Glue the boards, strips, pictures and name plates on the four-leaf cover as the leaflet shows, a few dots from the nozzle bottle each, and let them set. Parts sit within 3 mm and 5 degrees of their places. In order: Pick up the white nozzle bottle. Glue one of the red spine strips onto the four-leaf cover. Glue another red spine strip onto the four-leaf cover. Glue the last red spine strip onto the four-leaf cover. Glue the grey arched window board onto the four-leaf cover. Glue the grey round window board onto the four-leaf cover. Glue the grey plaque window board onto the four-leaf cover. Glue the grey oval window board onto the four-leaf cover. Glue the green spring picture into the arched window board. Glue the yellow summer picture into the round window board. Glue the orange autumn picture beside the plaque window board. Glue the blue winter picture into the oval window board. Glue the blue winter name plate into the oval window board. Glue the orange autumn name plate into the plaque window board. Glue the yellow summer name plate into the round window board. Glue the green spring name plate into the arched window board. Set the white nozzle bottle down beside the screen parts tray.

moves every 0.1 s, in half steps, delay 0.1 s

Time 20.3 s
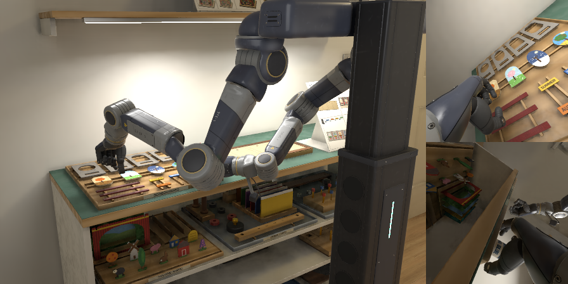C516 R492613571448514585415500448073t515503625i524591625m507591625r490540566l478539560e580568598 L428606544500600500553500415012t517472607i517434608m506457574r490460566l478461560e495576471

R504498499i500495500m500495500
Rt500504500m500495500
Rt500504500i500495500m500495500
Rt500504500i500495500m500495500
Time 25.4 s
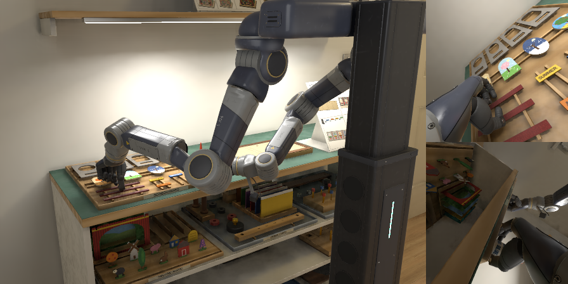C516 R492612571448514585415500448033t515520624i523569626m507569625r490542556l478541551e580568598 L427619544500600500552501415012t517472607i517434608m506457574r490460566l478461560e499580473

L503502500
L502498499
hold
hold
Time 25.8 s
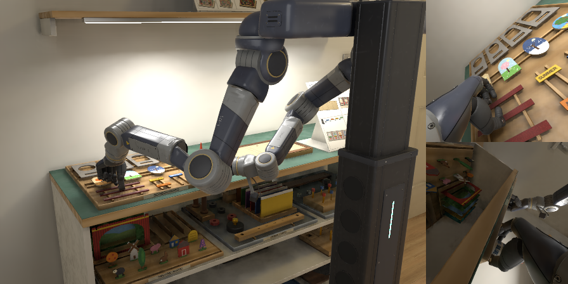C516 R492612571448514585415500448033t515520624i523569626m507569625r490542556l478541551e580568598 L427619544500600500552500415012t517472606i517434608m506457574r490460566l478461560e499580473

hold
hold
hold
hold
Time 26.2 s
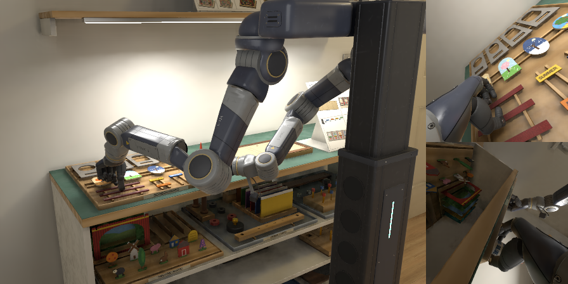C516 R492612571448514585415500448033t515520624i523569626m507569625r490542556l478541551e580568598 L427619544500600500552500415012t517472606i517434608m506457574r490460566l478461560e499580473

Lt501495500i501505500
hold
hold
Lt500498500i501505500
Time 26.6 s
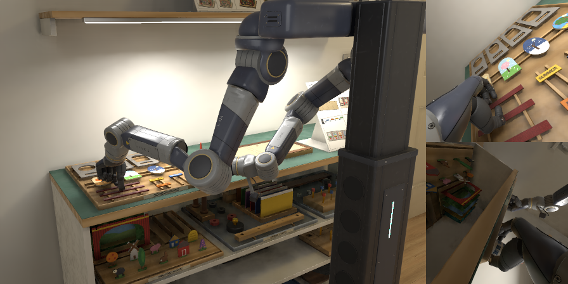C516 R492612571448514585415500448033t515520624i523569626m507569625r490542556l478541551e580568598 L427619544500600500552500415006t518468607i518438608m506457574r490460566l478461560e499580473

Li500505500
Lt499499500i500505500
Lt500497500i500505500
Lt500496500i501505500
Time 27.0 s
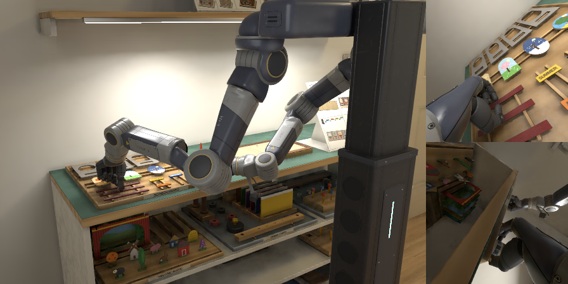C516 R492612571448514585415500448033t515520624i523569626m507569625r490542556l478541551e580568598 L427619544500600500552500415001t517466607i518443608m506457574r490460566l478461560e499580473

Lt500498500i500503500
Lt500499498i500502498m500500499r500500499l501500499
Lt501497497i501504497m500500497r500500497l501500497
hold
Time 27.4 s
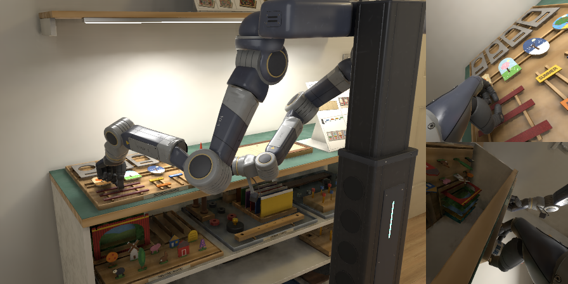C516 R492612571448514585415500448033t515520624i523569626m507569625r490542556l478541551e580568598 L427619544500600500552500415001t517466607i519444608m506457574r490460566l479461559e499580473

Lt500495498i501505498m500500497r500500497
Lm500500497r500500497l501500497
Lm500500497r500500497
Lm500500497r500500497
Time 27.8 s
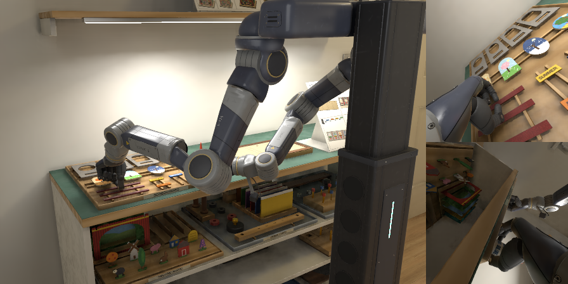C516 R492612571448514585415500448033t515520624i523569626m507569625r490542556l478541551e580568598 L427619544500600500552500415001t518466607i519445608m506457570r490460562l479461556e499580473

Lm500500497r500500497l500499498
hold
Lm500500497r500499498
hold
Lm500499498l500499499
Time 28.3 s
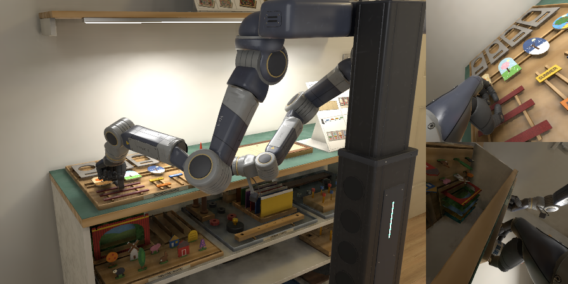C516 R492612571448514585415500448033t515520624i523569626m507569625r490542556l478541551e580568598 L427619544500600500552500415001t518466607i519445608m506457565r491459559l479460553e499580473

hold
Lr499499499
R503496500
R503490500 L503494500
R502480499 L504488499
R502468499 L504484499
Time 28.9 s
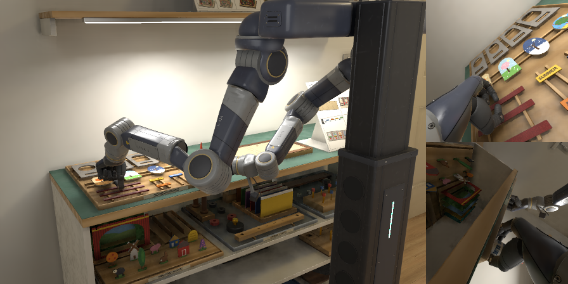C516 R492611571448514585415500448033t515520624i524569626m507569625r490542556l478541551e580568599 L427619544500600500552500415001t517466607i519445609m506456564r490459558l479459552e499580473

R504462499 L502480499
R503458500 L502478499
R503456500 L503478500
R503456500 L503478500
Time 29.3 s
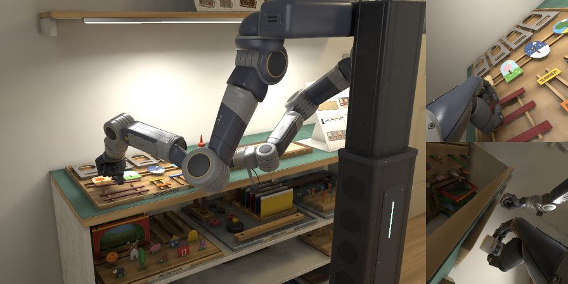C516 R492603571448514584415500448033t515520624i524569626m507569625r490542556l478541551e581565602 L427615544500600500552500415001t517466607i519445609m506456564r490459558l479459552e497579472

R503458498e493482510 L503478500
R502458499 L503478498498500501500
R502460499 L503478498
R503464500 L502478499
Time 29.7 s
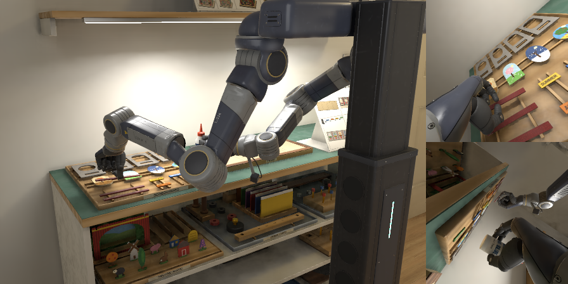C516 R492594571448514584415500448033t515520624i524569626m507569625r490542556l478541551e580562604 L427610544499600500552500415001t517466607i519445609m506456564r490459558l479459552e496577471

R503468500 L503482500
R503474500 L503486500
R503482500 L503490500
hold
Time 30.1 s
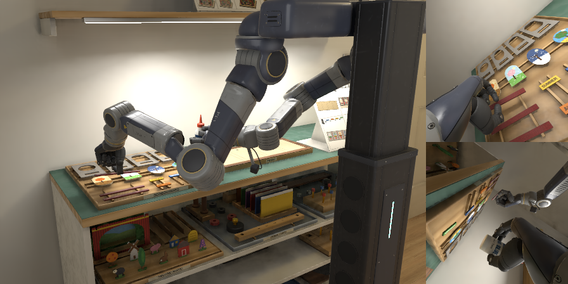C516 R492588571448514585415500448033t515520624i524569626m507569625r490542556l478541551e580561606 L427607544499600500552500415001t517466607i519445609m506456564r490459558l479459552e495576471

hold
hold
R503498498e509516496
Re530542487
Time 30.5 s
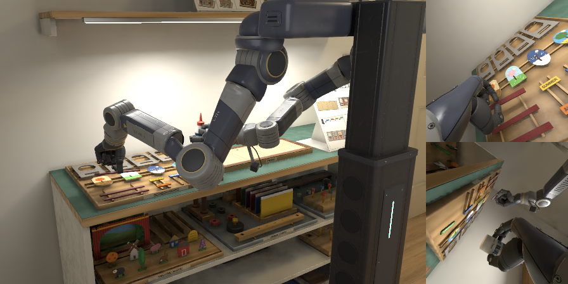C516 R492587571448514585415500448033t515520624i524569626m507569625r490542556l478541551e580562606 L427607544499600500552500415001t517466607i519445609m506456564r490459558l479459552e494576471

Re546558481
Re548560474
Re546556468
Re545552464
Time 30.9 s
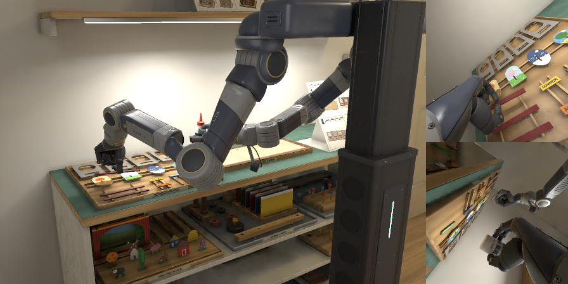C516 R492587571449514585415500448033t516520624i524569626m507569625r490542556l478541551e591574600 L427607544499600500552500415001t517466607i519445609m506456564r490459558l479459552e494576471

Re545550459 L502498499
Re543548453
Re540542450
Re537536450
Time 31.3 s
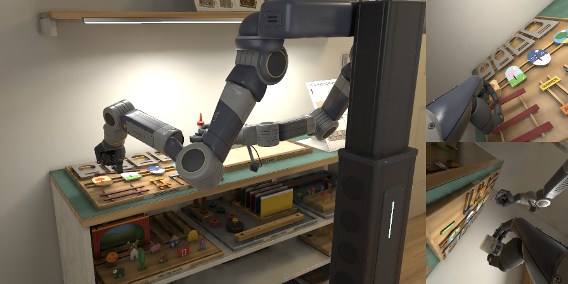C516 R492587571449514585415500448033t516520624i524569626m507569625r490542556l478541551e600585590 L427607544499600500552500415001t517466607i519445609m506456564r490459558l479459552e494576471

Re533532448
Re529528449
Re526522451
Re523516453
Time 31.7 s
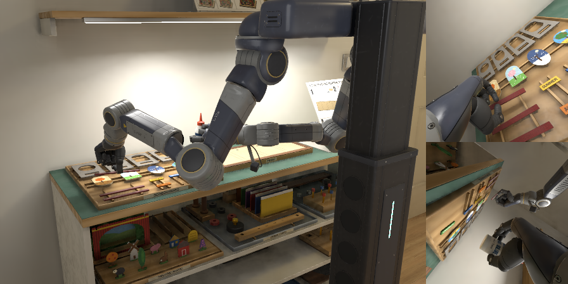C516 R492587571449514585415500448033t516520624i523569626m507569625r490542556l478541551e607591579 L427607544499600500552500415001t517466607i519445609m506456564r490459558l479459552e494576471

R506498501497500502500e517512465 L506498501
R508498504492502506500 L510498503
R510494507487504510500 L516498505
R515492514480508513500 L522498509t502496498i501505497r500499499
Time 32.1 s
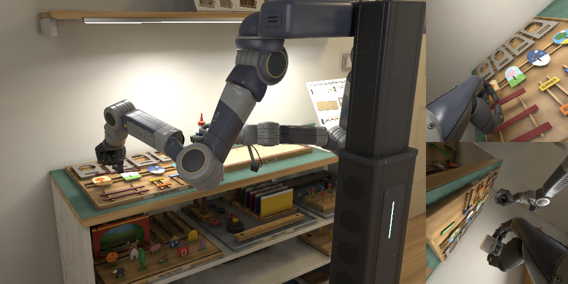C516 R493587571449516584414496449033t516520624i523569626m507569625r490542556l478541551e610593573 L428607544499600500552500415001t517466607i519445609m506456564r490459558l479459552e495577471

R520492513475510513500 L526498511
R520490513475510516500 L527496510
R521490515473510517500 L529496509e515512506
R521490515473510517500 L530498510
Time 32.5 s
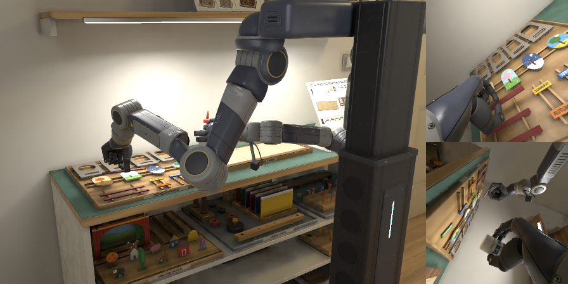C516 R496586574453526584412477458033t516520624i523569626m507569625r490542556l478541551e615594570 L433606546499600500552500415001t519466607i519445608m506456564r490458557l479459552e498579471

R521492515474510515500 L528496511
R519492516474510515500 L526496511
R519492516472510516500 L526498511
R521490515473510517500 L528498511
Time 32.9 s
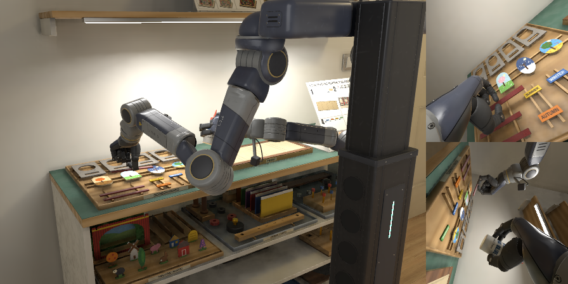C516 R500585578455539581413459471033t516520624i523569626m507569625r490542556l478541551e619595567 L439606549499600500552500415001t519466607i519445608m506456564r490458557l479459552e501581472

R521490515475510516500t499509499i500495499m499496499r500501500 L527496510
R522490516474510515500 L527496510
R522492516472510516500 L527498510
R521492515473510517500 L528498511
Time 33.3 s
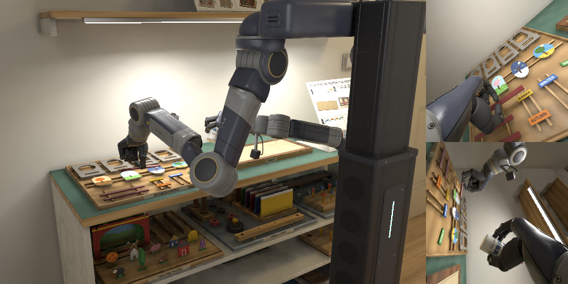C516 R504584581456549575418445488033t515520625i524568626m506568625r490543556l478541551e623595563 L444606551499600500552500415001t519466607i519445608m506456564r490458557l479459552e503583473

R519492516475510516500 L528496511e514510509
R520492517474510515500 L527498510
R522492516472510516500 L527498510
R522490516472510516500 L527498510
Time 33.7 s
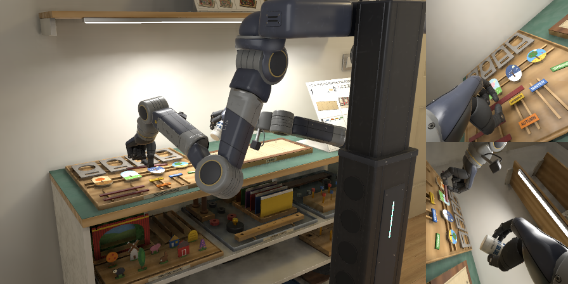C516 R508583585454559567425434506033t514520625i524568626m506568625r490543556l478541551e626595560 L450606554499600500552500415001t519466607i519445608m506456564r490458557l479459552e506585475

R522492516474510515500 L528496511
R522492516475510516500t501510498 L528496511
R522492516473510517500 L528498511
R522492516473510517500 L528498511500500497500
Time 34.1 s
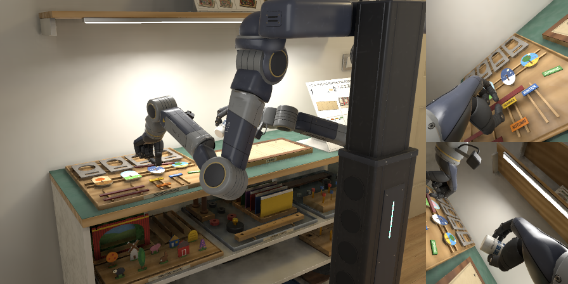C516 R512581588451566557435429526033t514520625i524568626m506568625r490543556l478541551e629595556 L456605556499600500552500415001t519466607i519445608m506456564r490458557l479459552e509586476

R523494518474510515500 L526496511
R521494519475510516500 L527496513500500500500
R523496521477510519500 L528498511
R525500521478510521500 L527498510e520512513
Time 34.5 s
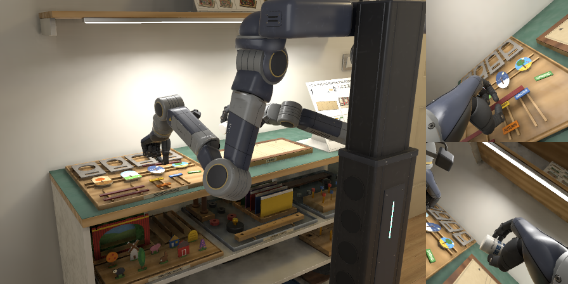C516 R516581591447570548445428543033t515520624i524568626m506569625r490543556l478541551e631594554 L460605559500600500552500415001t519466607i519445608m506456564r490458557l479459552e510587477

R525504521479508523500 L527496510
R525506521479508525500 L528496511t499495498
R527506523481510524500 L530500510
R525506524481512524500 L529498509
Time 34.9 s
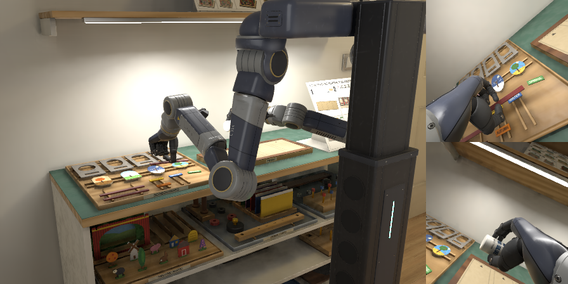C516 R521582596437566540463429560033t515520624i524568626m506569625r490543556l478541551e637592543 L467605562500600500552500415001t518466607i519445608m506456564r490458557l479459552e515589480

R525506524482512526500 L527498510
R524506522482510526500t502509499 L526498511
R524506522481510524500 L527498510
R524506522481510524500 L528498511
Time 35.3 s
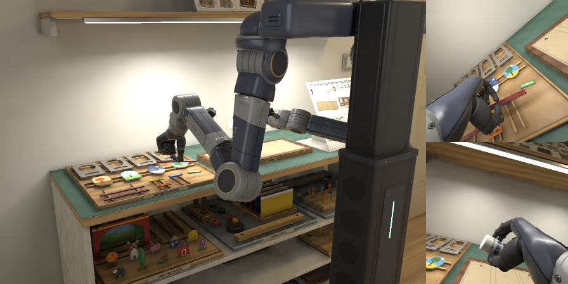C516 R526583601428559536482433572033t515520624i524568626m506568625r490543556l478541551e639590537 L472605564500600500552500415001t517466607i519445608m506456564r490458557l479459552e518591482

R525506521479510525500 L527498510
R525506521479510525500 L527496510
R524506522481510524500 L527496510
R524506522481510524500 L527498510
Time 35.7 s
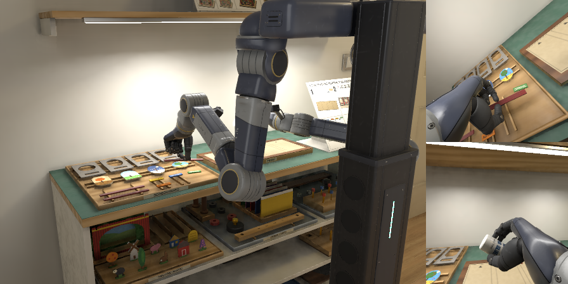C516 R531584606420550534500444583033t515520625i524568626m506568625r490543556l478541551e640588532 L478604566500600500552500415001t517466607i519445608m506456564r490458557l479459552e520591483

R525508521481510524500 L527498510
R524508519481510524500 L527498510
R523506521481510524500e498496487 L527498510
R523506521479510525500 L527498510
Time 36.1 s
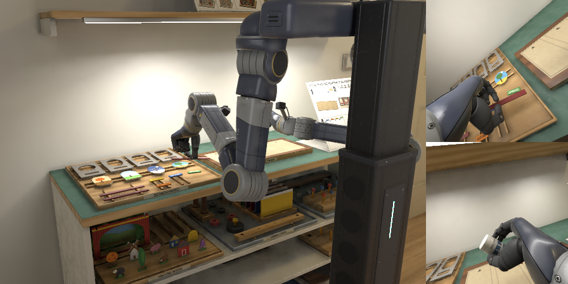C516 R535585611414539533515458589033t515520625i524568626m506568625r490543556l478541551e640587529 L484604569500600500552500415001t517466607i519445608m506456564r490458557l479459552e521592484

R524508522479512525500 L527496510
R523506521481512524500 L527496510
R523506521481510524500 L528498511
R524508522481510524500 L527498510
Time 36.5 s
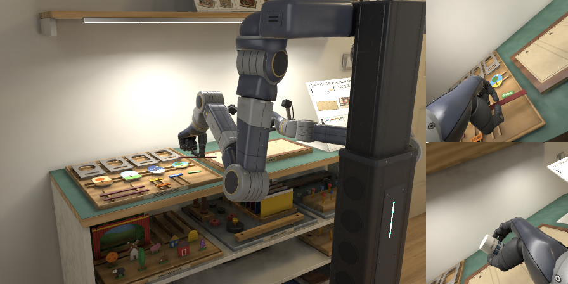C516 R540587616411528535529476593033t515520625i524568626m506568625r490543556l478541551e640587528 L489604571500600500552500415001t517466607i519445608m506456564r490458557l479459552e522592485

R523506521482510523500 L524498509
R519506516484508522500 L522498509
R517506512486508518500 L519498506
R513504508490506513500 L515498504
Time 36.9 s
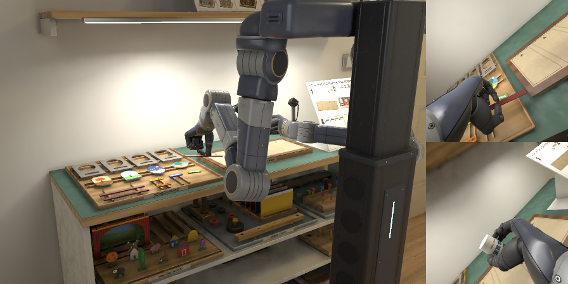C516 R544588621409517538538495592033t515520625i524568626m506568625r490543556l478541551e640586528 L494604574500600500552500415001t517466607i519445608m506456564r490458557l479459552e522593486

R508500504493502508500 L510498503
L506498501
R503498500
Rt500510498
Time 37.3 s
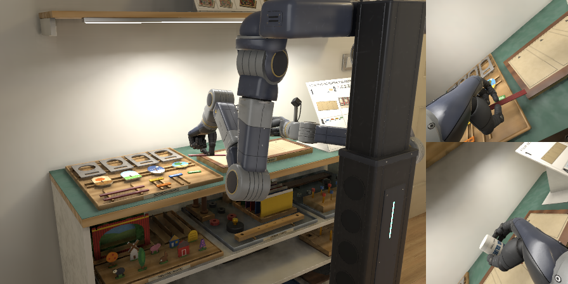C516 R545588622409514539540501592033t515520625i524568626m506568625r490543556l478541551e639586527 L496604574500600500552500415001t517466607i519445608m506456564r490458557l479459552e523593487

Lt502495497
hold
hold
R500498497
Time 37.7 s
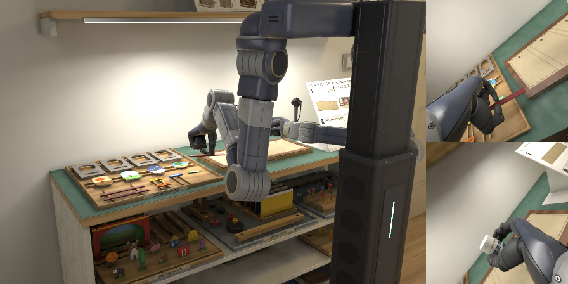C516 R545588622409514539540500592033t515520624i524568626m506568625r490543556l478541551e639586527 L496604574500600500552500415001t519466607i519445608m506456564r490458557l479459552e523593487

L500500497
hold
hold
hold
